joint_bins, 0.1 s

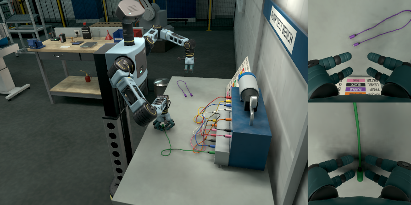R joints 51 39 -102 122 44 -79 -113, 260 -94 -4, 0 -1 -100, -91 -41 0, 20, tips 19 -19 108, 19 18 108, -19 18 108, -19 -18 108. L joints 42 97 -53 123 89 -79 -62, 353 396 185, 0 0 -100, 1 100 0, 29, tips 19 22 109, 19 -23 109, -19 -23 109, -19 23 109. Torso joints 811. Base. Camera 577 -1291 917, -26 83 -50, 96 26 -6

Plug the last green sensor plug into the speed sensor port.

128 128 128 128 128 128 128 51 128 128 128 128 128 128 128 128 128 128 128 128 128 128 128 128 128 128 128 68 128 128 128 128 128 128 128 128 128 128 128 128 128 128 128 128
